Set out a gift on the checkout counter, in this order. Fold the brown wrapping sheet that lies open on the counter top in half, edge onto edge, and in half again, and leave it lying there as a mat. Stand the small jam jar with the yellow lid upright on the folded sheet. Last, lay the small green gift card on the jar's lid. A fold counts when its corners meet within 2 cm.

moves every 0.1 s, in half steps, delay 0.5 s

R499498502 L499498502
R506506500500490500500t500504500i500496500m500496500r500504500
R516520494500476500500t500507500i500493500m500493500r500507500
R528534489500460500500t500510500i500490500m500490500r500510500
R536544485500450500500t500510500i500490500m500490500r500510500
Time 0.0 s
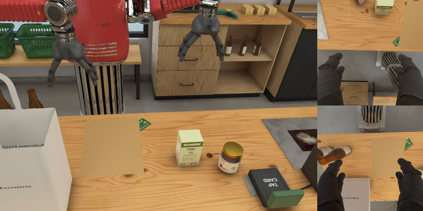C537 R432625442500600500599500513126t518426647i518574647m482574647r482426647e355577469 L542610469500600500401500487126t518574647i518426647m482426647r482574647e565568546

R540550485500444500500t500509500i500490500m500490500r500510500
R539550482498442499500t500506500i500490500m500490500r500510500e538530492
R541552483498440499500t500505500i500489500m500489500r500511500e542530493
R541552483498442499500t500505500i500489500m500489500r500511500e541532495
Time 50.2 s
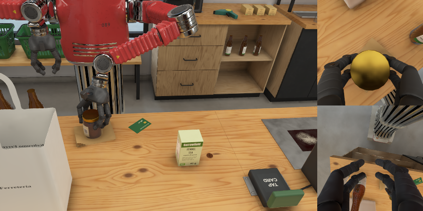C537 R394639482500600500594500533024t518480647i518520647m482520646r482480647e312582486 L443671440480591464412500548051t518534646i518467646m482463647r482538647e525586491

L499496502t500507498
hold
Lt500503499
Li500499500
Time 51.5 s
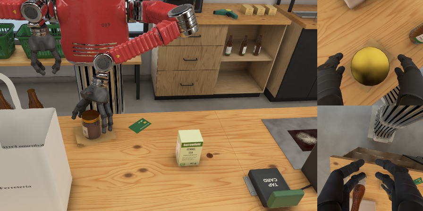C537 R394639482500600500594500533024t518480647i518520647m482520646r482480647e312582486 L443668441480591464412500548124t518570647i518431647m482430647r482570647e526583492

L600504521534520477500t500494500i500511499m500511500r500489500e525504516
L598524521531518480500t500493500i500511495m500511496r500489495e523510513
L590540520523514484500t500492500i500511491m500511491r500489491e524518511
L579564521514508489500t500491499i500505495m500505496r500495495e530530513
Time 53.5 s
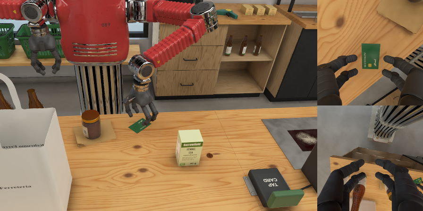C537 R394639482500600500594500533024t518480647i518520647m482520646r482480647e312582486 L488677456500600500425500566057t518537637i518463637m482463637r482537637e546588505

L499512502m500500501
Lr500500501
hold
hold
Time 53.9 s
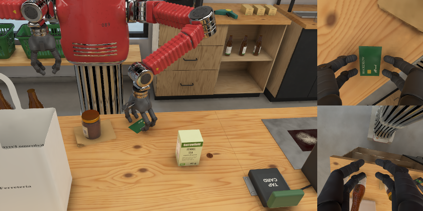C537 R394639482500600500594500533024t518480647i518520647m482520646r482480647e312582486 L488685456500600500425500566058t518537637i518463637m482463637r482537637e545591503

Lt500497497i500504496m500504496r500496496
Lt500495494i500505494m500506494r500495494
Li500505495r500495495
Li500505497m500505497r500496497
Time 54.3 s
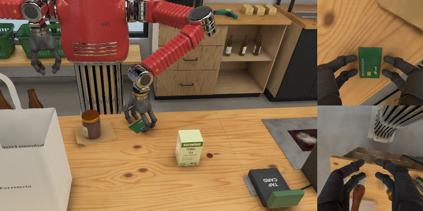C537 R394639483500600500594500533024t518480647i518520647m482520646r482480647e312582486 L488685456500600499425500566057t518536637i518463637m482463636r482537636e545591503

Li500505499m500504499r500496499
Lt500499500i500505500m500505500r500495500
Lt500498500i500501500m500500501r500499500
Lt500500501i500502499m500502499r500498499
Lt500498501i500505498m500505498r500494498
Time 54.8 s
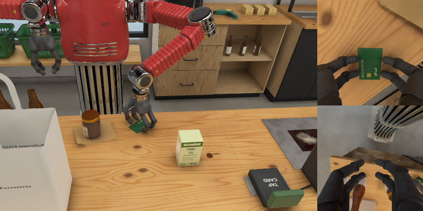C537 R394639482500600500594500533024t518480647i518520647m482520646r482480647e312582486 L488687455499600500425500566048t518532631i518468631m482469631r482532631e545592503

Lt500497501i500507498m500506498
Lt500497500
hold
hold
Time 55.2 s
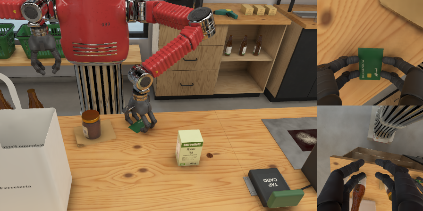C537 R394639482500600500594500533024t518480647i518520647m482520646r482480647e312582486 L488687456500600500425500566046t518532632i518469631m482469631r482531631e545592503

L501492502
L501484502
L500464500
L500444500i500506498
L499422502
L499408502e504454516
L496400501e500452515
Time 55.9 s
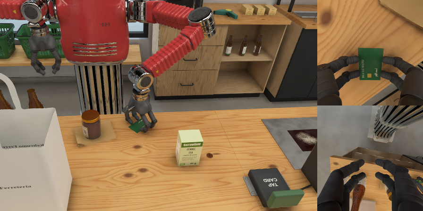C537 R394639482500600500594500533024t518480647i518520647m482520646r482480647e312582486 L488686456499600500425500566046t518532632i518470631m482470630r482531631e545591504

L490404499e495454511
L471422492
L449446483
L424472474
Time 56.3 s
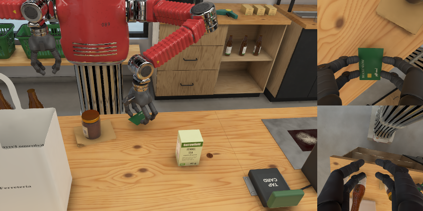C537 R394639482500600500594500533024t518480647i518520647m482520646r482480647e312582486 L488671456499600499425500566046t518532632i518470631m482470630r482531631e547584507

L407490469
L399498466e415498442
L401498467e415496450
L401498467
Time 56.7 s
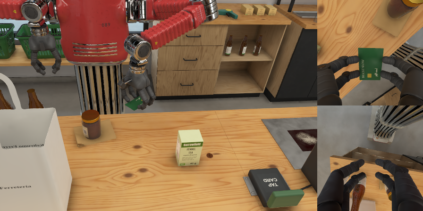C537 R394639483500600500594500533024t518480647i518520647m482520646r482480647e312582486 L482655454499600500425500566046t518532632i518470631m482470630r482531631e543577506

L403498467
L417498471
L433496478
L462496489
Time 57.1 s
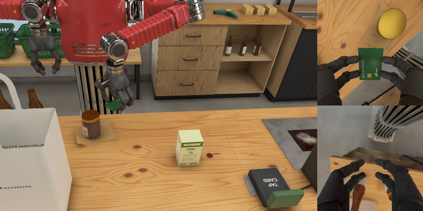C537 R394639482500600500594500533024t518480647i518520647m482520646r482480647e312582486 L462654446500600500425500566046t518532632i518470631m482470630r482531631e526576494

hold
hold
hold
L500508500
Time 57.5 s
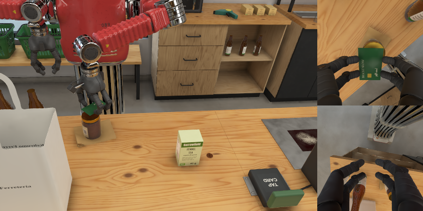C537 R394639482500600500594500533024t518480647i518520647m482520646r482480647e312582486 L444654440500600500425500566046t518532632i518470631m482470630r482531631e509578487

L500520500e495506496
L500526500
L500520500
L499514502
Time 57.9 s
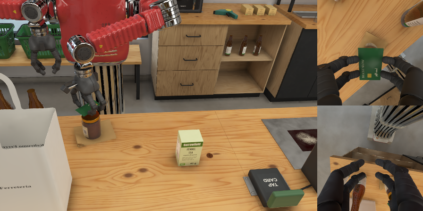C537 R394639482500600500594500533024t518480647i518520647m482520646r482480647e312582486 L442654439500600500425500566046t518532632i518470631m482470630r482531631e508578486

L501510502
hold
L499500502
hold
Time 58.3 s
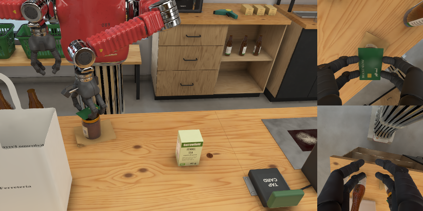C537 R394639482500600500594500533024t518480647i518520647m482520646r482480647e312582486 L442659439500600500425500566046t518532632i518470631m482470630r482531631e507580486

hold
Li500504499m500504500r500495499
Lt500499500i500501500m500501500r500498500
Lt500500501i500499500m500499500r500501500
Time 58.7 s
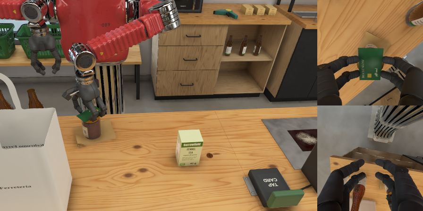C537 R394639482500600500594500533024t518480647i518520647m482520646r482480647e312582486 L442661439500600500425500566046t518532632i518470631m482470630r482531631e508581485

Lt500501502
Lt500501501i500499500m500499500r500502501
Lt500502501i500497502m500497502r500502502
Lt500501500r500502502
Lm500498502
Lm500499501
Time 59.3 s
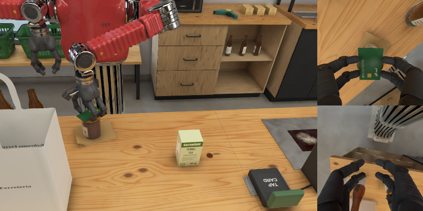C537 R394639482500600500594500533024t518480647i518520647m482520646r482480647e312582486 L442661439500600500425500566047t518532633i518469631m482469631r482531631e508581485

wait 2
L500484500
L501470502
L507458504
L514454508
L533450516
L553452524e548466527
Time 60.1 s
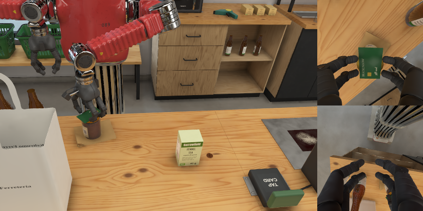C537 R394639482500600500594500533024t518480647i518520647m482520646r482480647e312582486 L442660439500600500425500566051t518534634i518467633m482466633r482534633e508581486

L568454530
L575454535
L579456536
L578456533
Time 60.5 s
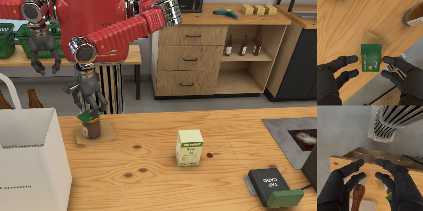C537 R394639482500600500594500533024t518480647i518520647m482520646r482480647e312582486 L444652440499600500425500566051t518534634i518467633m482466633r482534633e512576488

L568460530
L553468526e540486535
L529482515
hold
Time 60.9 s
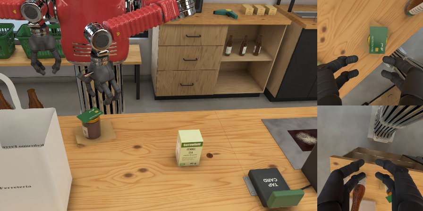C537 R394639482500600500594500533024t518480647i518520647m482520646r482480647e312582486 L459643446499600499425500566051t518534634i518467633m482466633r482534633e527571497

hold
hold
hold
hold
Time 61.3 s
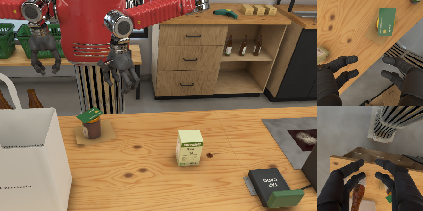C537 R394639483500600500594500533024t518480647i518520647m482520646r482480647e312582486 L472636452499600499425500566051t518534634i518467633m482466633r482534633e536568504

hold
hold
hold
hold
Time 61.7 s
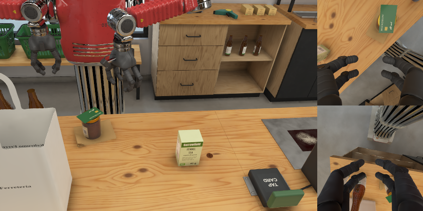C537 R394639482500600500594500533024t518480647i518520647m482520646r482480647e312582486 L473636452499600500425500566051t518534634i518467633m482466633r482534633e536568504

hold
hold
hold
hold
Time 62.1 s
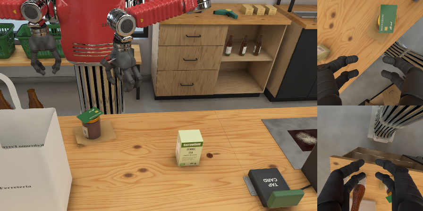C537 R394639482500600500594500533024t518480647i518520647m482520646r482480647e312582486 L473636452500600500425500566051t518534634i518467633m482466633r482534633e536568504

hold
hold
hold
hold
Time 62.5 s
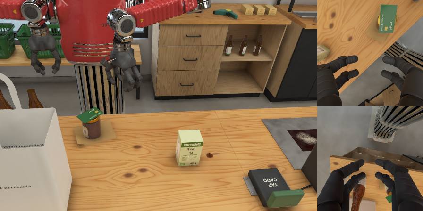C537 R394639482500600500594500533024t518480647i518520647m482520646r482480647e312582486 L473636452500600500425500566051t518534634i518467633m482466633r482534633e536568504

done
